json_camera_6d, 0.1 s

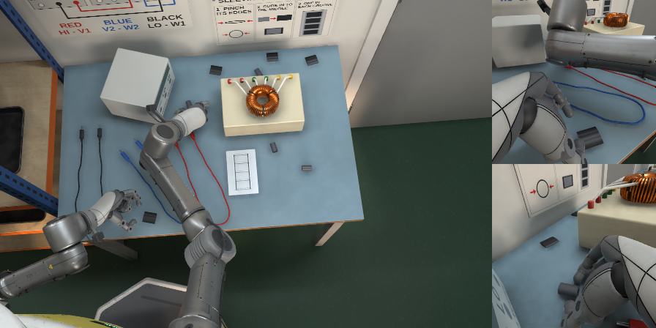R -176 -179 1503, -19 -31 93, 94 -33 8, 17, tips 16 28 122, 17 75 124, 7 47 80, -11 44 71. L -310 141 1365, 56 35 75, -19 94 -29, 21, tips 15 -25 122, 17 -77 123, 7 -47 81, -11 -43 72. Base. Camera 1382, -2 -30 -95
{"right": {"position": [-0.176, -0.179, 1.503], "rotation": [-0.283, -0.891, -0.355, 0.940, -0.331, 0.080], "gripper": 0.017, "thumb": [0.016, 0.028, 0.122], "index": [0.017, 0.075, 0.124], "middle": [0.007, 0.047, 0.080], "ring": [-0.011, 0.044, 0.071]}, "left": {"position": [-0.310, 0.141, 1.365], "rotation": [0.807, -0.018, -0.590, -0.194, 0.936, -0.293], "gripper": 0.021, "thumb": [0.015, -0.025, 0.122], "index": [0.017, -0.077, 0.123], "middle": [0.007, -0.047, 0.081], "ring": [-0.011, -0.043, 0.072]}, "base": [0.000, 0.000, 0.000]}

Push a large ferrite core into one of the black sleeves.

{"right": {"position": [-0.176, -0.180, 1.504], "rotation": [-0.283, -0.891, -0.354, 0.940, -0.330, 0.080], "gripper": 0.011, "thumb": [0.017, 0.033, 0.122], "index": [0.018, 0.069, 0.124], "middle": [0.007, 0.047, 0.080], "ring": [-0.011, 0.044, 0.072]}, "left": {"position": [-0.310, 0.141, 1.365], "rotation": [0.807, -0.018, -0.590, -0.194, 0.936, -0.293], "gripper": 0.021, "thumb": [0.015, -0.024, 0.123], "index": [0.017, -0.077, 0.123], "middle": [0.007, -0.047, 0.081], "ring": [-0.011, -0.043, 0.072]}, "base": [0.000, 0.000, 0.000]}
